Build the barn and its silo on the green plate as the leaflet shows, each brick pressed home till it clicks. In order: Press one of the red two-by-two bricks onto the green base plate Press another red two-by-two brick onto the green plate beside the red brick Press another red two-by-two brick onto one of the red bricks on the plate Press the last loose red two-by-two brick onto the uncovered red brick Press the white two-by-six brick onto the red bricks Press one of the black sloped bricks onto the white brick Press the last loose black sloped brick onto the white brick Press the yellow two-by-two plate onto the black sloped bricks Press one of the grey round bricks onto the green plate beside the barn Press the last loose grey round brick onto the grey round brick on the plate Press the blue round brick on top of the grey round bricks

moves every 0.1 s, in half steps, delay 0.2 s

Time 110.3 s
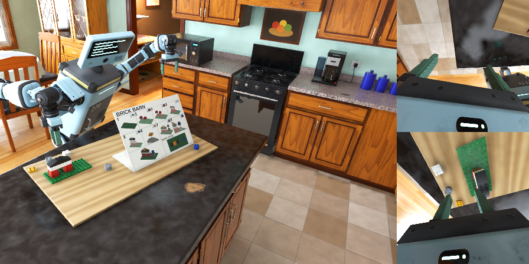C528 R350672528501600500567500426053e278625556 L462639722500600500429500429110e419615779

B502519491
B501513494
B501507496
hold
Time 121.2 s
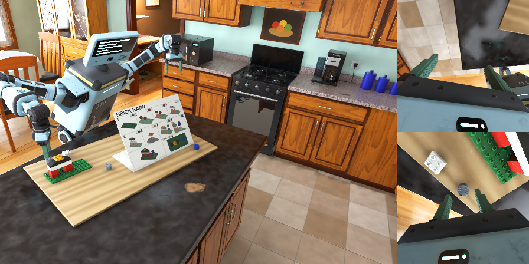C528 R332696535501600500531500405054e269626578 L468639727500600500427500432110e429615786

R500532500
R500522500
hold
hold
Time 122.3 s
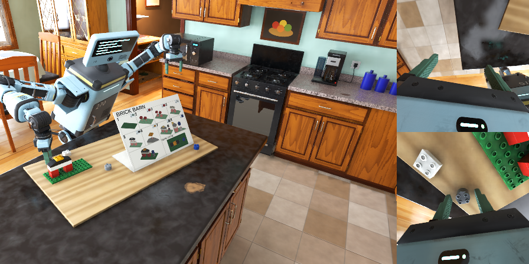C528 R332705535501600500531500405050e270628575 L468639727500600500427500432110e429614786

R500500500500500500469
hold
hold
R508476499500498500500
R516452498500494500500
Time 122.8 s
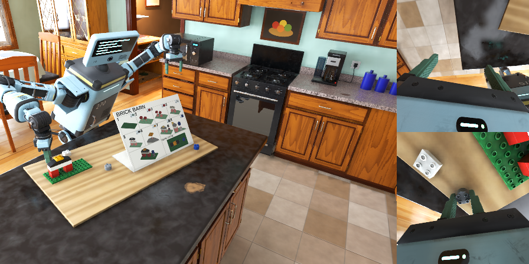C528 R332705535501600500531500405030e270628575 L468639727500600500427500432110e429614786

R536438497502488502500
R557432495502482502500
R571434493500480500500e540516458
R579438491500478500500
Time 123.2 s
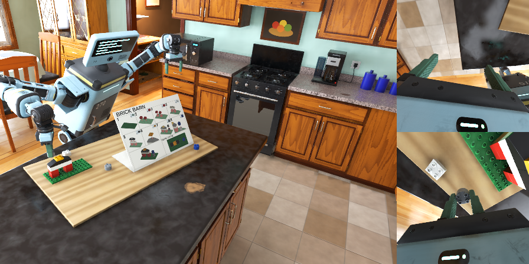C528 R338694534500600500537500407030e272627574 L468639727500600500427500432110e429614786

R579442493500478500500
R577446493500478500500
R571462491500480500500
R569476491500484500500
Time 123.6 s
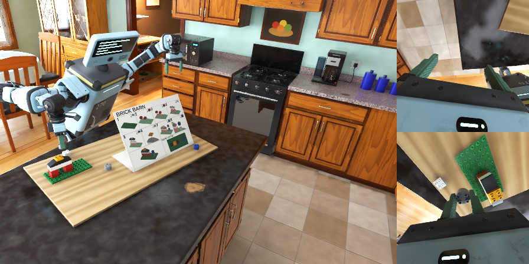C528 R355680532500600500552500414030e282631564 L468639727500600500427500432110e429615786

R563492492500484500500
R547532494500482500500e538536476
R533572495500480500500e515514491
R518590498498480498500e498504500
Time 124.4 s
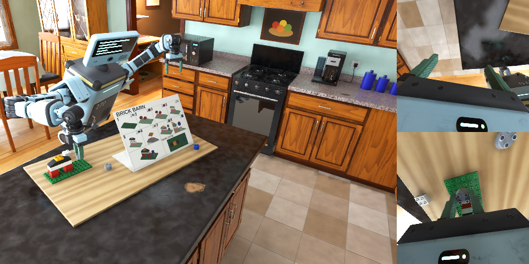C528 R372695530500600500574500432030e298643552 L468639727500600500427500432110e429615786

R500508500
hold
hold
hold
hold
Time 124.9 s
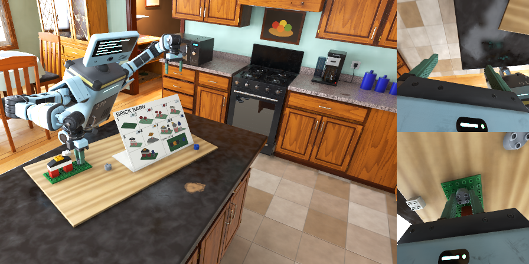C528 R372700530500600500576500434030e298643552 L468639727500600500427500432110e429615786

hold
R500504500
R502510500
hold
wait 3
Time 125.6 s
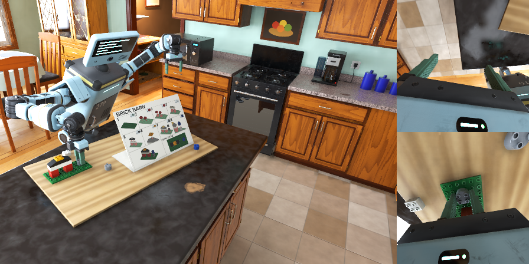C528 R372701530500600500576500434030e298644552 L468639727500600500427500432110e429615786

hold
hold
hold
R500502502
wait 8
R502500500500502500500
hold
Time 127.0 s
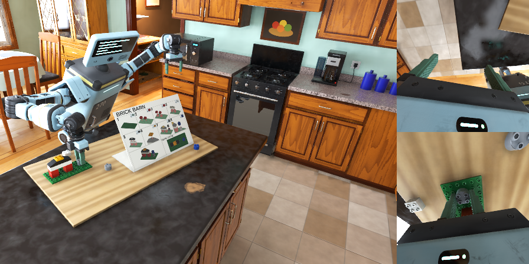C528 R372702530500600500576500434030e298644552 L468639727500600500427500432110e429615786

hold
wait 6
R500504500
R500510500
R500514500
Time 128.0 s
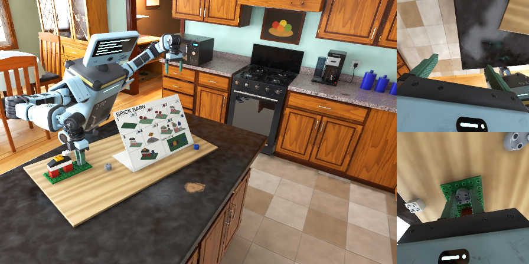C528 R373702530500600500575500434030e299644552 L468639727500600500427500432110e429615786

R500516500
R500518500
R500518500
hold
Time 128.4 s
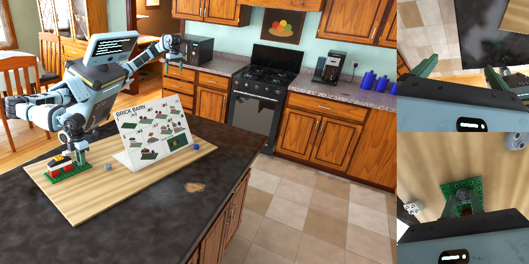C528 R373703530500600499575499434030e298644552 L468639727500600500427500432110e429615786

hold
R500508500
R500502500
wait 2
R498500500500500500524
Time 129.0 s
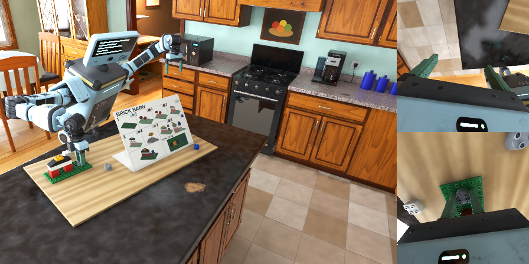C528 R373703530500600500575500434030e299644552 L468639727499600500427500432110e429615786

hold
R500500500
hold
hold
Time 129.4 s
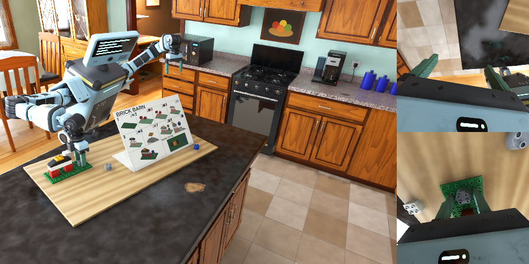C528 R372703530500600500575500434054e298644552 L468639727500600500427500432110e429615786

hold
Re502494500
Re504474504
Re507452509
R500500500e511444511
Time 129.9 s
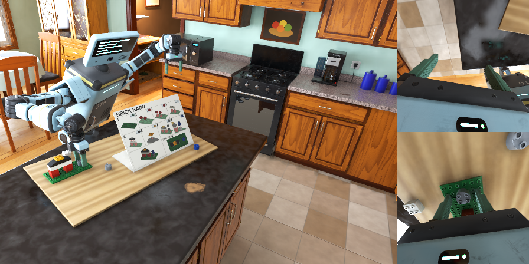C528 R373703530500600500575500434054e298643552 L468639727500600500427500432110e429615786

Re517438514
Re523434516
Re526434519
Re532434521
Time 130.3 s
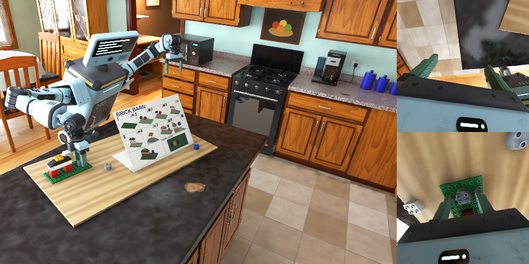C528 R372703530500600500575500434054e301632554 L468639727500600500427500432110e429615786

Re536438524
Re540442524
Re542446524
Re546450526
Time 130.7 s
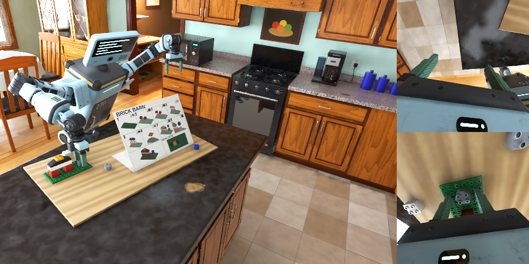C528 R373703530500600500575500434054e308617559 L468639727500600500427500432110e429615786

Re548454527
Re548460527
Re546466524
Re531480515
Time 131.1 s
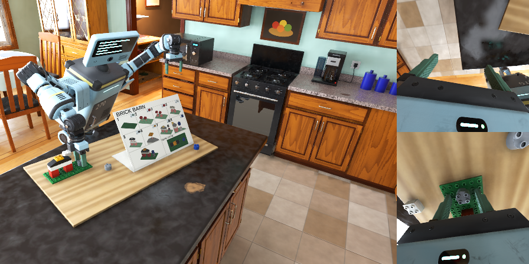C528 R373703530500600500575500434054e318606565 L468639727500600500427500432110e429615786

hold
hold
hold
R506482499500502500500e490500501
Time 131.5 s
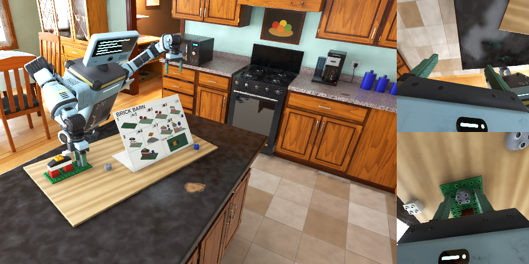C528 R373703530500600500575500434054e324601568 L468639727500600500427500432110e429614786

R512466499500508500500e482502500
R522464498500520498500e486504499
R528472497500530496500e496504496
R534480497500534496500e505506492
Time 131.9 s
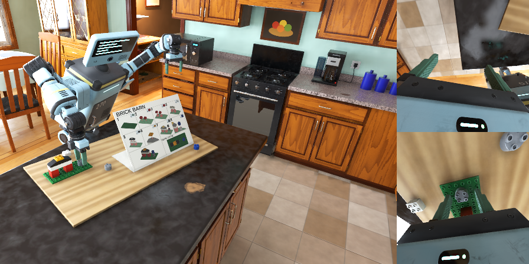C528 R374699530500600500573500432054e322601568 L468639727499600500427500432110e429615786

R538486498500534496500e509510491
R539490496500534496500e511512489
R539492496501534494500e511514489
R539496496501534494500e513514487
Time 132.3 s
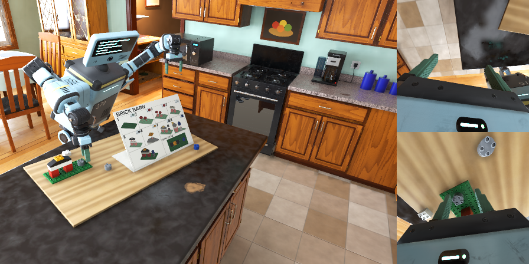C528 R381694530503600500554498416054e323603567 L468639727500600500427500432110e429615786

R539498496502534496500e515516487
R541496496502534496500e515516487
R541500496503534494500e517516488
R541498494501534494500e525508494
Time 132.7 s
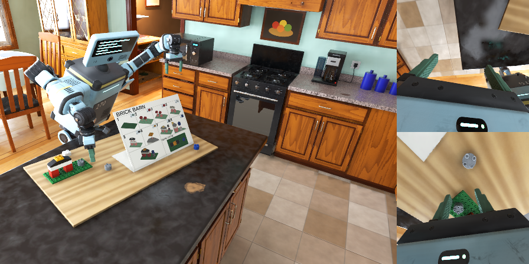C528 R390693529506600499531497405054e326606564 L468639727500600500427500432110e429615786

R539498496502534496500e532500501
R541500496503534494500e536500503
R541502496503532494500e528506499
R534506497502524496500e521512494
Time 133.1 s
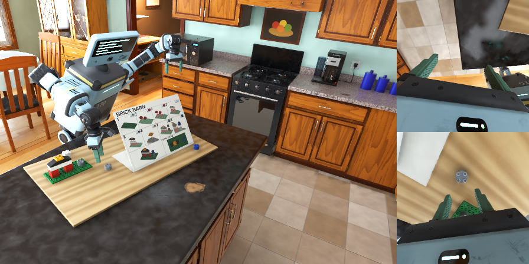C528 R398693528509600499505499400054e332608563 L468639727500600500427500432110e429615786

R524508498500516498500e515514491
R512508499e509508495
hold
hold
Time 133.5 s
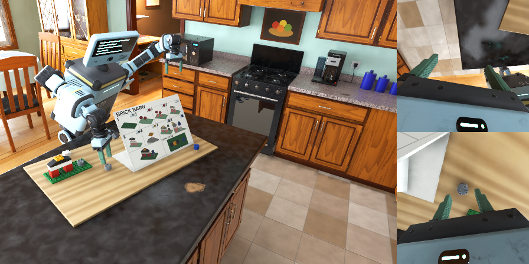C528 R406694527512599498486500401054e337610562 L468639727500600500427500432110e429615786

hold
hold
R500514500
R500528500
R500536500
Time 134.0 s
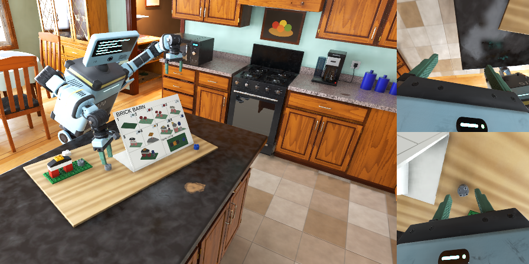C528 R406694527512599498485500401054e337610562 L468639727500600500427500432110e429615786

R500538502
R500532502
R500522500
R500510500
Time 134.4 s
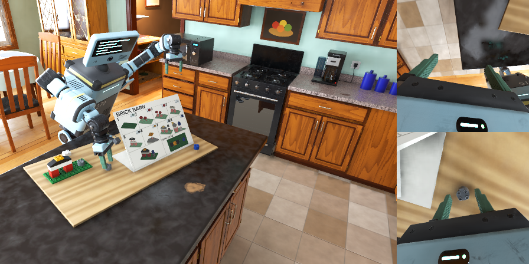C528 R406701527512599498485500401054e339613560 L468639727500600500427500432110e429615786

hold
hold
R500500500500500500460
R500500500500500500460
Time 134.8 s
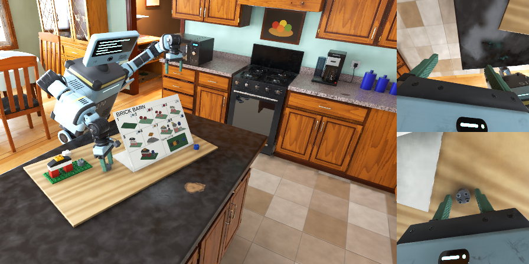C528 R406704527512599498485500401054e339614560 L468639727500600500427500432110e429614786

R500500500500500500460
R500500500500500500461
hold
hold
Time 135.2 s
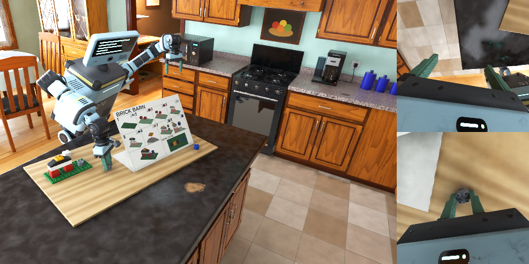C528 R406704527512599498485500401030e339614560 L468639727500600500427500432110e429614786

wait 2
R494484501500496500500
R484468502500492500500
R474466504500482500500
R468474503500472502500
R465480505502466502500
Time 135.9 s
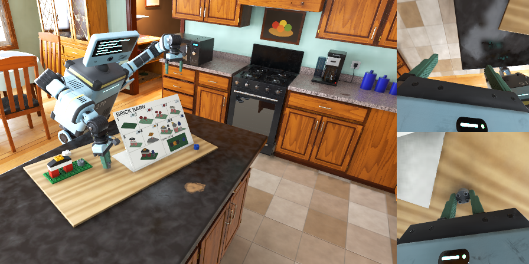C528 R405701527512599498488500401030e336612560 L468639727499600500427500432110e429615786

R463482505502464502500
R459484504500466502500
R459486504500466502500
R459488504500466500500e460504500
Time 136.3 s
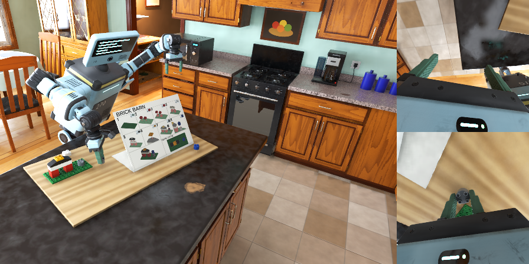C528 R397696528511599502512500401030e327613559 L468639727499600500427500432110e429615786

R459490504500466500500
R460490502500466500500
R460492502502466500500
R458494502502466500500
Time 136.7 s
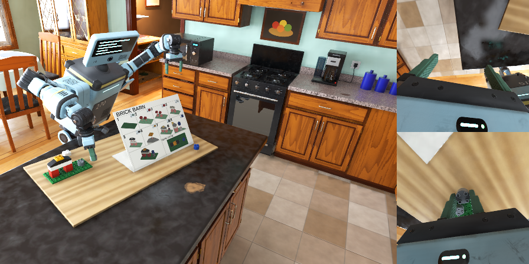C528 R388693529511599504538500407030e317614559 L468639727499600500427500432110e429615786

R457498504500466500500
R459504504500466500500
R461510504502468500500
R472518503502474500500
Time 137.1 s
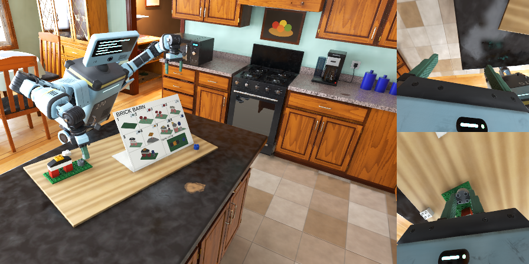C528 R379692530510599507560500420030e307617559 L468639727500600500427500432110e429615786

R484522502500484500500
R494516501500492500500
hold
hold
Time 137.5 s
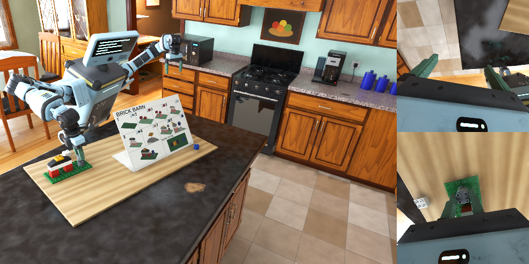C528 R373695531508599510575500433030e302620559 L468639727500600500427500432110e429615786

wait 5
R500502498
hold
hold
hold
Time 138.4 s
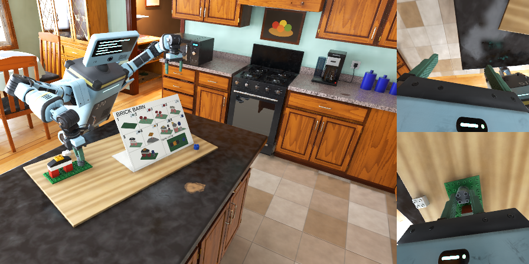C528 R373696530508599510575500434030e302620559 L468639727500600500427500432110e429615786

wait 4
R498508500
R498514500
R500514498
R500516498500502500500
R500520498
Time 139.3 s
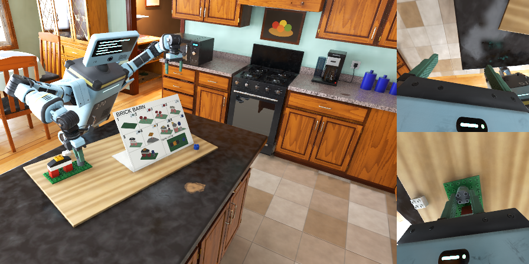C528 R372697530508599510575500434030e302621558 L468639727500600500427500432110e429615786

R500518498
R500518498
R500516498
R500510498
R500504498
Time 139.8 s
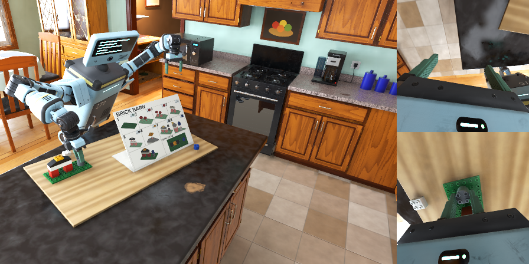C528 R372698530509599509575500434030e302621558 L468639727500600500427500432110e429615786

R500502498
hold
hold
R500502500500500500524
hold
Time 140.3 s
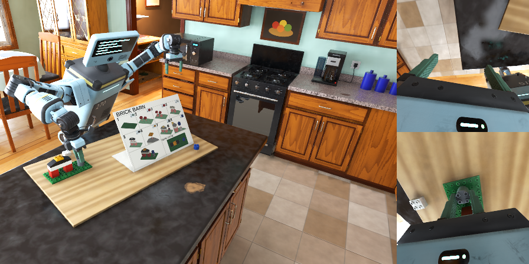C528 R373698530509599509575500434030e302621558 L468639727500600500427500432110e429615786

hold
hold
R499484506
R498460516498500502500
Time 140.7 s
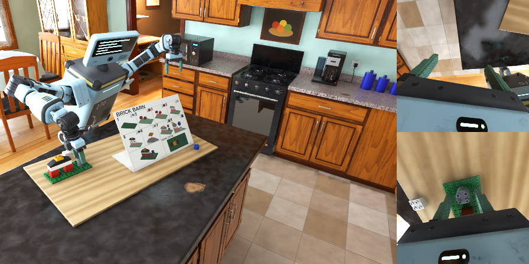C528 R373698530509599509575500434054e302621558 L468639727500600500427500432110e429615786

R499440536496500504500
R498434562493500505500
R498436582493500507500e493438548
R499446590491500509500
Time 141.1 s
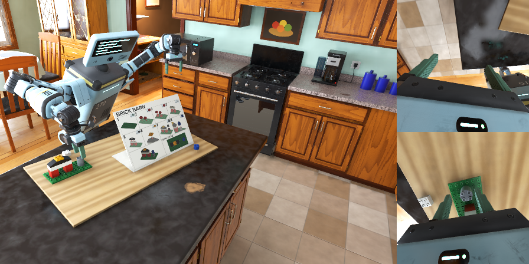C528 R372691534507599508575500434054e301616561 L468639727500600500427500432110e429614786

R502458587493500507500
R502468568495500506500e492484517
R500482544498500504500e490506499
R500494518
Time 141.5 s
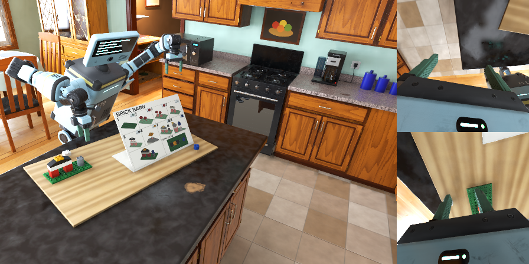C528 R372679553502600501575500434054e299604572 L468639727500600500427500432110e429615786

hold
hold
hold
B500501501
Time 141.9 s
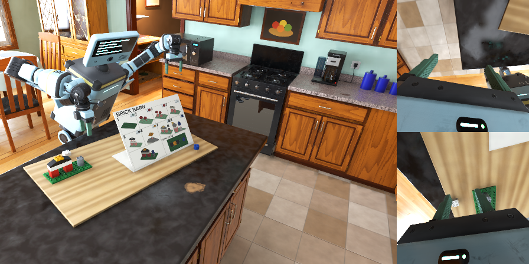C528 R372676558500600500575500434054e298604572 L468639727500600500427500432110e429615786

B500502503
B500505506
B499509509
B499512513
